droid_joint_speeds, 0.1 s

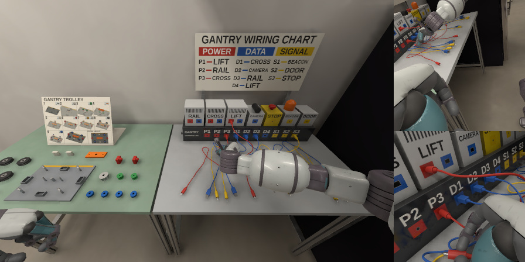R joints 84 44 -88 110 7 -79 155, 788 -146 26, 62 37 -69, 51 -86 0, 0, tips 23 43 133, 29 69 136, 9 55 80. L joints 88 115 -86 134 127 -55 -55, 295 413 143, -22 -13 -97, -50 86 0, 11, tips 24 -36 133, 26 -81 135, 8 -54 93. Torso joints 478. Base. Head 0 37. Camera 203 -1 605, 80 0 -60, 0 -100 0

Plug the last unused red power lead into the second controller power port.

[0.11, -0.43, 0.17, -0.25, 0.49, -0.97, 0.04, 1.00, 0.000, 0.010, -0.008, 0.007, -0.015, -0.021, 0.000, 0.000, 0.000, 0.01, 0.01, 0.01, 0.01, 0.01, -0.01, 0.00, 0.90, 0.000, 0.000, 0.000, 0.000, 0.000, 0.000, 0.000, 0.000, 0.000, -0.004, 0.000, 0.000, 0.00, 0.00, 0.00]
